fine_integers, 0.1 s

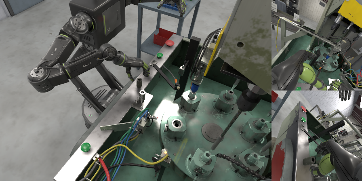R 385 -190 990, 32 -2 -95, 52 84 16, 54, tips 15 12 124, 21 81 125, 4 81 126, -12 82 122, -27 84 109. L 405 75 1237, 18 -85 -50, -96 -26 10, 96, tips 15 12 123, 21 -106 124, 4 -106 125, -13 -107 122, -28 -104 102. Camera 728 -820 1719, -32 56 -76, 86 51 2
38453,-19024,99029,8118,26976,1086,5413,1455,1223,12416,2096,8144,12520,383,8128,12565,-1250,8205,12171,-2725,8380,10922,40483,7548,123677,18331,-13204,9574,9600,1503,1195,12310,2112,-10563,12425,398,-10616,12531,-1257,-10692,12153,-2815,-10435,10223

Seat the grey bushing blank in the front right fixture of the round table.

38440,-19175,97159,8182,26959,1072,5441,1465,1162,12412,2096,8159,12529,386,8183,12572,-1250,8240,12111,-2724,8397,10919,40475,7533,123681,18326,-13210,9584,9600,1503,1195,12310,2112,-10563,12425,398,-10616,12531,-1257,-10692,12153,-2815,-10435,10223
